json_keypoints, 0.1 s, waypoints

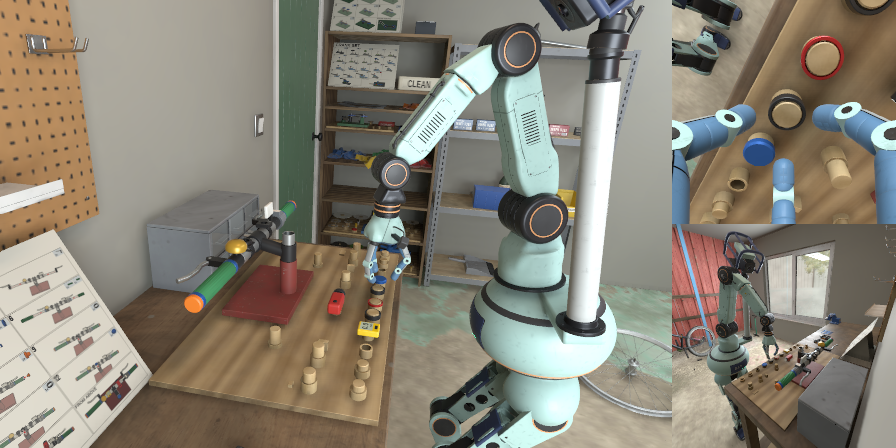R 314 103 958, 1 0 -100, 100 -1 1, 49, tips 0 -32 147, 28 16 146, -29 16 147. Base. Camera 282 1042 1410, 15 -93 -34, -98 -17 5
{"arm": {"points": [313.1, 103.3, 1077.7, 279.5, 103.4, 957.5, 348.2, 103.0, 957.9], "thumb": [0.0, -32.0, 146.5], "index": [27.8, 16.4, 146.5], "middle": [-28.5, 16.0, 146.9]}, "base": [0.0, 0.0, 0.000]}

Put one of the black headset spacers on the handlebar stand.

{"arm": {"points": [314.4, 101.9, 1077.6, 279.7, 102.8, 957.7, 349.0, 101.6, 957.6], "index": [28.7, 16.4, 146.6], "middle": [-29.0, 16.5, 146.1]}, "base": [0.1, 4.3, 0.001]}
